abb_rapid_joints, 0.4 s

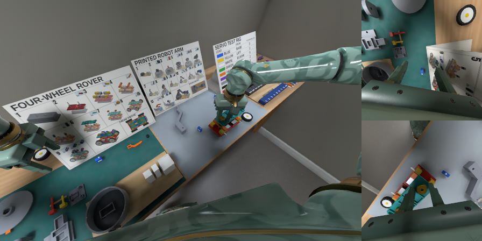R joints 112 58 -121 114 -114 83 -137, 426 -287 115, 0 0 -100, 22 98 0, 35. L joints 79 78 -77 121 -129 107 101, 383 366 145, 0 0 -100, 100 4 0, 69. Torso joints 355. Base. Camera 134 -18 534, 60 -15 -78, -24 -97 0
T_ROB_R: MoveAbsJ [111.6,57.5,-121.0,114.5,-113.7,83.2,-136.7], vmax, fine, tool0;
T_ROB_R: g_MoveTo 35.5;
T_ROB_L: MoveAbsJ [78.8,77.5,-76.9,120.8,-129.4,107.4,100.7], vmax, fine, tool0;
T_ROB_L: g_MoveTo 68.9;
Set_torso [354.7];
Set_base [0.0,0.0,0.0];

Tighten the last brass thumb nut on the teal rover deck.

T_ROB_R: MoveAbsJ [113.1,56.6,-123.5,114.2,-112.2,81.2,-163.1], vmax, fine, tool0;
T_ROB_R: g_MoveTo 15.5;
T_ROB_L: MoveAbsJ [78.6,77.5,-77.0,120.6,-129.5,107.1,100.9], vmax, fine, tool0;
Set_torso [356.4];
